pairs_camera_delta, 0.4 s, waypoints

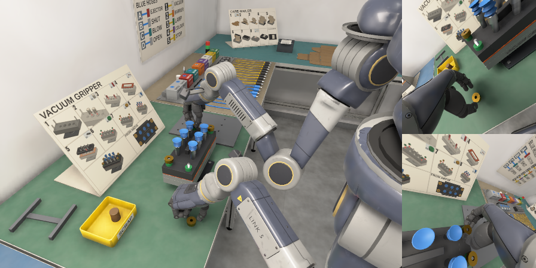R -26 -40 883, -1 82 57, -57 -47 67, 18, tips 15 30 124, 24 62 125, 6 64 125, -10 41 58, -21 41 53. L -28 216 681, 0 82 57, 92 23 -32, 36, tips 16 -21 124, 24 -72 126, 6 -73 125, -10 -40 66, -21 -39 60. Base. Camera 1411, 0 -82 -57

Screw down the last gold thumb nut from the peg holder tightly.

R: position x=+0 y=+1 z=+0 rotation rx=+0.2 ry=+8.6 rz=+5.8 grip=-15 thumb thumb_x=+3 thumb_y=+16 thumb_z=-5 index index_x=-2 index_y=-10 index_z=-3 middle middle_x=+0 middle_y=-9 middle_z=-4 ring ring_x=+0 ring_y=+2 ring_z=-2 little little_x=+0 little_y=+1 little_z=-2 | L: position x=+0 y=+0 z=+0 grip=+1 thumb thumb_x=+0 thumb_y=+0 thumb_z=+0 index index_x=+0 index_y=+0 index_z=+0 middle middle_x=+0 middle_y=+0 middle_z=+0 ring ring_x=+0 ring_y=+0 ring_z=+0 little little_x=+0 little_y=+0 little_z=+0 | base forward=+0 left=+0 turn_left=+0.0
